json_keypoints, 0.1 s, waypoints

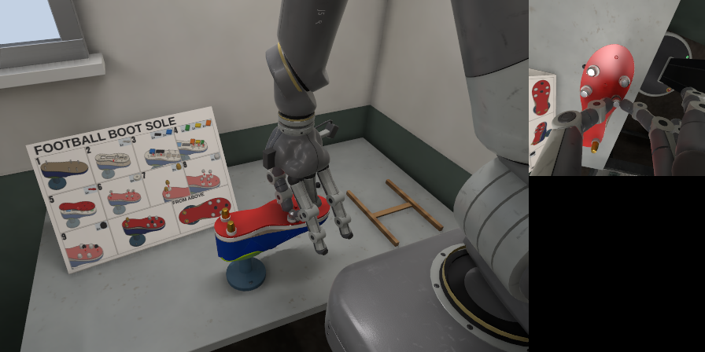R 396 98 196, 0 0 -100, -96 -26 0, 11, tips 0 -19 176, 30 110 168, 0 15 178, -30 110 169. Base. Camera -78 331 656, 76 -28 -59, -36 -93 -2
{"arm": {"points": [396.5, 98.5, 315.6, 411.0, 102.0, 195.5, 381.4, 93.9, 195.7], "thumb": [0.0, -18.6, 176.2], "index": [30.3, 110.4, 168.0], "middle": [0.0, 15.3, 177.7], "ring": [-30.3, 109.5, 168.5]}, "base": [0.0, 0.0, 0.000]}

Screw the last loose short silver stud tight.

{"arm": {"points": [394.4, 97.5, 314.1, 403.0, 112.3, 194.1, 386.8, 81.7, 194.2], "thumb": [0.0, -20.6, 176.2], "index": [30.3, 110.3, 168.1], "middle": [0.0, 17.3, 177.7], "ring": [-30.3, 109.7, 168.4]}, "base": [1.0, 0.0, 0.000]}
